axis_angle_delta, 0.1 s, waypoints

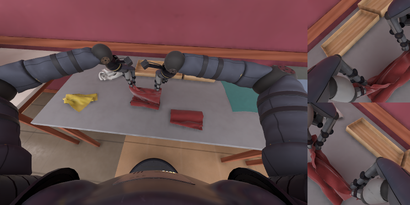R 519 -20 170, -15 14 -98, 99 10 -13, 0, tips 14 38 126, 24 48 125, 6 51 126, -10 42 60, -22 40 55. L 549 120 170, -18 -9 -98, -90 41 13, 0, tips 14 -37 125, 24 -47 125, 6 -52 125, -10 -43 56, -22 -42 51. Base. Head 0 54. Camera 123 0 583, 58 0 -81, 0 -100 0

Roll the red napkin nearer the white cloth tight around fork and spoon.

right position: 1.6 -0.3 -0.3; rotation: 0.61 -0.23 -0.76 0.2; thumb: 0.1 1.1 -0.3; index: -0.1 -0.4 -0.2; middle: 0.0 -0.3 -0.2; ring: 0.0 -0.1 -0.1; little: 0.1 0.0 -0.1
left position: 1.6 -0.2 -0.2; rotation: -0.28 -0.23 0.93 0.1; thumb: 0.3 -1.5 -0.5; index: -0.2 0.5 -0.2; middle: 0.0 0.4 -0.2; ring: 0.0 0.0 0.0; little: 0.1 0.1 0.1
